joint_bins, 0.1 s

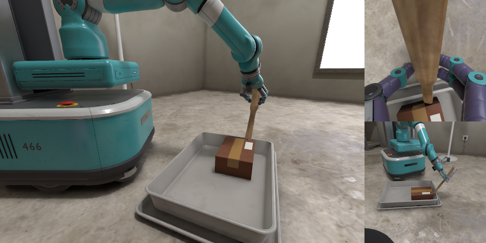R joints 2 78 56 46 41 -23, 651 93 204, 37 48 -80, 82 -57 5, 24, tips 0 -19 121, 10 18 123, -10 19 123. Torso joints 5. Camera 388 -592 333, -4 95 -30, 100 3 -2

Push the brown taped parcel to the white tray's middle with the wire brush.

127 129 127 125 125 134 21 128 128 128 128 128 128 128 128 128 128
